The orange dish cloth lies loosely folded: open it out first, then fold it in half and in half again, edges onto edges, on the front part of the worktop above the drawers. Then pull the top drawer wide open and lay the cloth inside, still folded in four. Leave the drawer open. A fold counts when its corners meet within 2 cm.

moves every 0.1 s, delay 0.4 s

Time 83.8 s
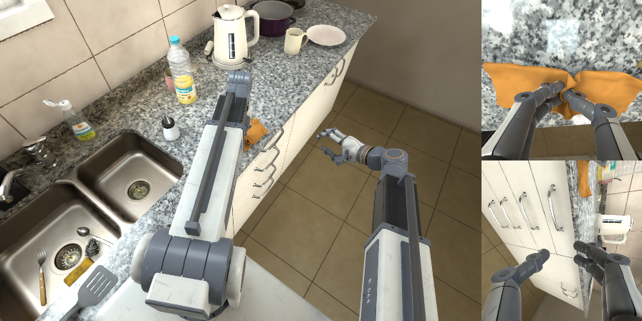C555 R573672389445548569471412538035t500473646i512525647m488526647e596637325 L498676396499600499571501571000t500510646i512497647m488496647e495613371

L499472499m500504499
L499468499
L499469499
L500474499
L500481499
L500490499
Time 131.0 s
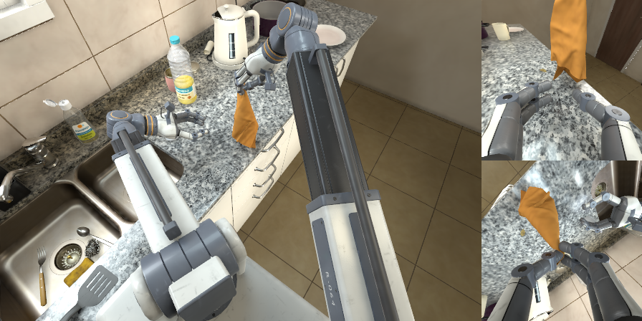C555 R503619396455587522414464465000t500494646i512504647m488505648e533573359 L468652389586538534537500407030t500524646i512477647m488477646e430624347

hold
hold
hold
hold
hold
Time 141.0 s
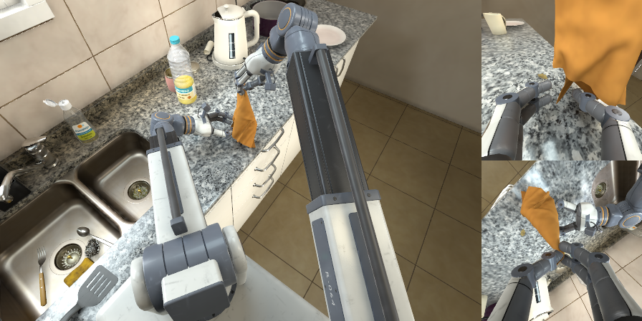C555 R503619396455587522414464465000t500494646i512504647m488505648e533573359 L492666403584539538542500409030t500524646i512477647m488477646e450634357

hold
hold
hold
hold
hold
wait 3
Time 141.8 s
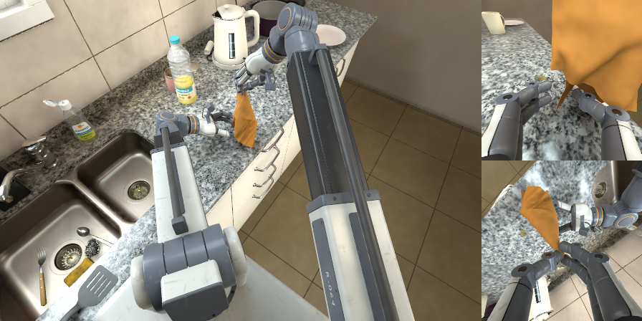C555 R503619396455587522414464465000t500494646i512504647m488505648e533573359 L494666404584539539542500409030t500524646i512477647m488477646e451635357

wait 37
Lt500498500i500502500m500501500
Lt500495500i500505500m500505500
Lt500495500i500505500
Lt500495500i500505500m500505500
Lt500495500i500505500m500505500
Lt500495500i500505500m500505500
Lt500495500i500506500m500505500
Lt500495500i500506500m500505500
Lt500495500i500506500m500505500
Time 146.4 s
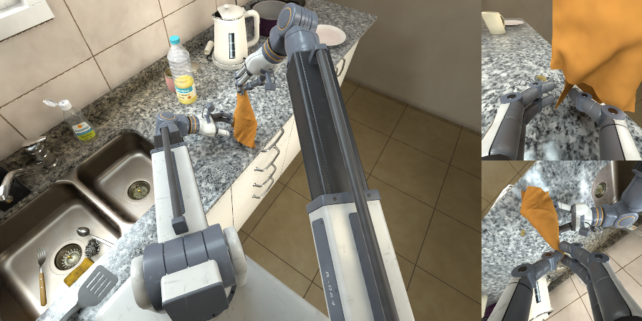C555 R503619396455587522414464465000t500494646i512504647m488505648e533573359 L494666404584539539542500409017t500517646i512483647m488483647e451635357

Lt500495500i500506500m500505500
Lt500495500i500506500m500505500
Lt500495500i500506500m500505500
Lt500495500i500506500m500505500
Lt500494500i500505499m500505500
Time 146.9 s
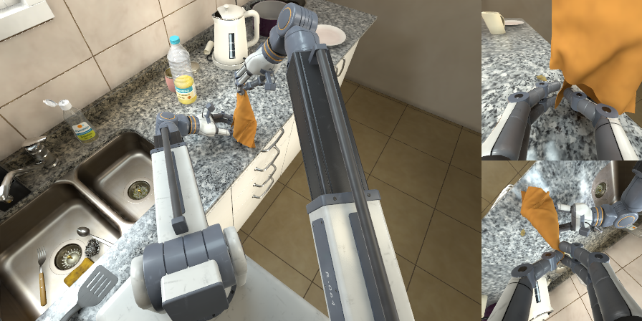C555 R503619396455587522414464465000t500494646i512504647m488505648e533573359 L494666404584539539542500409003t500510646i512491647m488490647e451635357

Lm500506499
Lt500494497i500507497m500505498
Lt500493496m500506497
hold
Li500507497m500505498
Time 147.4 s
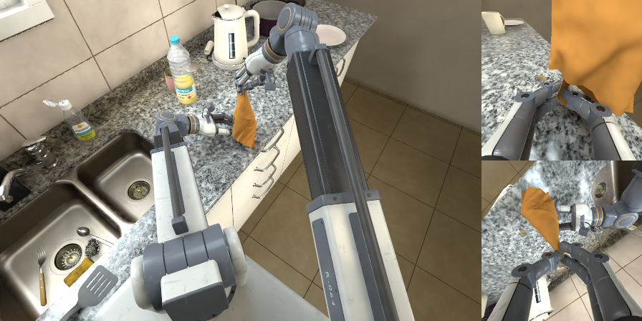C555 R503619396455587522414464465000t500494646i512504647m488505648e533573359 L494666404584539539542500409000t500506647i512495648m488494648e451635357

hold
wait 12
R504503498500502501500
R510510497498504502500
R519521495496508504500
R526529495495512506500
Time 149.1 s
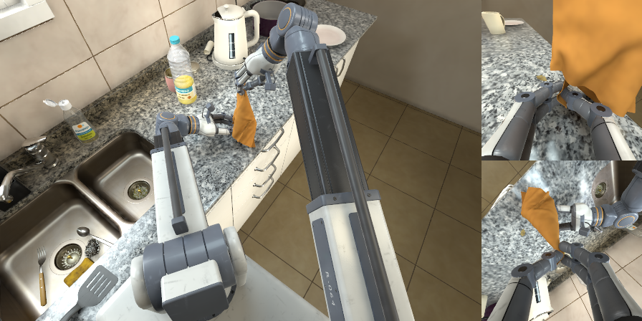C555 R503619396455587522414464465000t500494646i512504647m488505648e533573359 L494666404584539539542500409000t500506647i512496648m488495647e451635357

R531534494494514507500
R531536493493515507500
R531535493493515507500
R529533493494514506500
R523525495495510505500
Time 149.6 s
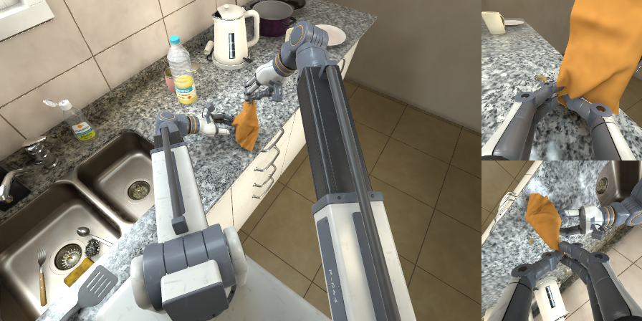C555 R512630395452585523412456481000t500494646i512504647m488505648e542583356 L494666404584539539542500409000t500506647i512496648m488495647e451635357

R514517496497507503500
R508507498
hold
R500498499500500500500
hold
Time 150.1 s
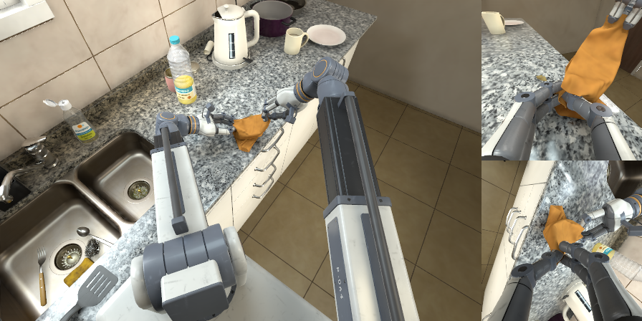C555 R524645393449582525416447503000t500494646i512504647m488504648e554597352 L494666404584539539542500409000t500506647i512496648m488495647e451635357

hold
hold
hold
hold
Rt500506498i500496498m500495498
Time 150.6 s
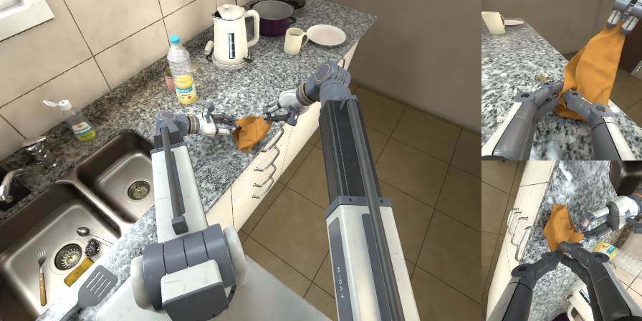C555 R525646393449582526416446504000t500494646i512504647m488504648e554598352 L494666404584539539542500409000t500506647i512496648m488495647e451635357

Rt500499499i500502499m500502499
Rt500491499i500510499m500510499
Rt500487499i500513499m500513499
Rt500489500i500512500
Ri500507500
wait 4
